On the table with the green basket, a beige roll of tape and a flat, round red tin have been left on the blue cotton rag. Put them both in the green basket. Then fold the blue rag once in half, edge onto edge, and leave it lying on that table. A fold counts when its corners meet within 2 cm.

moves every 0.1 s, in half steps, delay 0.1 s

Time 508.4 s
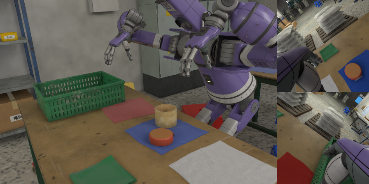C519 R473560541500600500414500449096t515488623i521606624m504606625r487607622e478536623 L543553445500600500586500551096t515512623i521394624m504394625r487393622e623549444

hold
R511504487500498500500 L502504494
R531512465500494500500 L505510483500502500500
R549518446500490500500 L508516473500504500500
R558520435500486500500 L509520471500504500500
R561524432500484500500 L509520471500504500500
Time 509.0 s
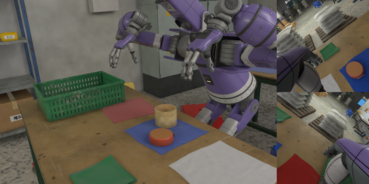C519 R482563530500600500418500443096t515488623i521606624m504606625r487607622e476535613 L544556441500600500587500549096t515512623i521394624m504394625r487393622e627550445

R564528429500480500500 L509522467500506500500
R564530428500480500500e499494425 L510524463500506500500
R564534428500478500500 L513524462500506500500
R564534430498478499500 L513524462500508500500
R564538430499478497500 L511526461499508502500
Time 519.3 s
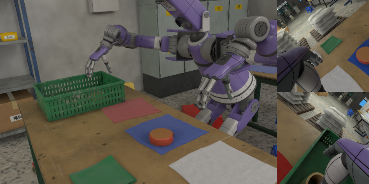C519 R447577552500600500419500442096t515488623i521606624m504606625r487607622e481548636 L551570418500600500593500538096t515512623i521394624m504394625r487393622e637551450

R555500414500490500500
R555506414500490500500
R557510415500490500500e479488427
R557512415500488500500
R556512417500488500500
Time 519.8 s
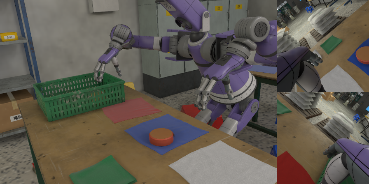C519 R462578528500600500425500434096t515488623i521606624m504606625r487607622e475546616 L551570418500600500593500538096t515512623i521394624m504394625r487393622e637552450

R556516417498488499500
R554520416498488499500
R557520415500488500500
R557520415500488500500
R556522417498488499500
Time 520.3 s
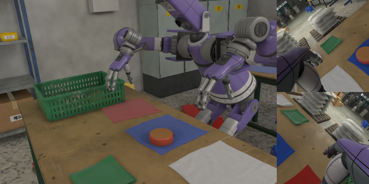C519 R478582505500600501433500426096t515488623i521606624m504606625r487607622e474547593 L551570418500600500593500538096t515512623i521394624m504394625r487393622e637552450

R554522418498488499500
R556522417500488500500
R557520415500488500500
R554520416497490501500
R556522417497490501500
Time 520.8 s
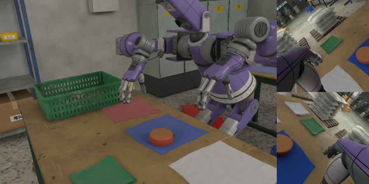C519 R493588482500600501441501419096t515488623i521606624m504606625r487607622e480549569 L551570418500600500593500538096t515512623i521394624m504394625r487393622e637552450

R555522419498490499500
R554522418498492499500
R553520420500492500500
R551518423499494502500
R545516434
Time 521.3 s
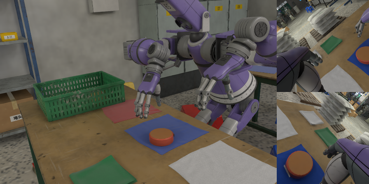C519 R508594459500600501448501414096t515488623i521606624m504606625r487607622e494551548 L551570418500600500593500538096t515512623i521394624m504394625r487393622e637552450

R533512448
R518508471498500499500
R505502491
hold
hold
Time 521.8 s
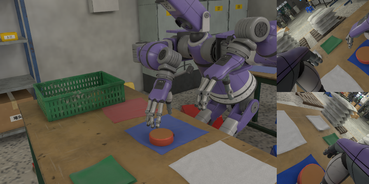C519 R514597450500600500449500414096t515488623i521606624m504606625r487607622e500552542 L551570418500600500593500538096t515512623i521394624m504394625r487393622e637552450

R497526501
R495550502
R497560501
R499560502
R500550500
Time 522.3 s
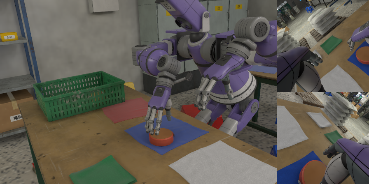C519 R514607450500600500449500414096t515488623i521606624m504606625r487607622e499558543 L551570418500600500593500538096t515512623i521394624m504394625r487393622e637552450

R500538500
R500522500
R500506500
hold
hold
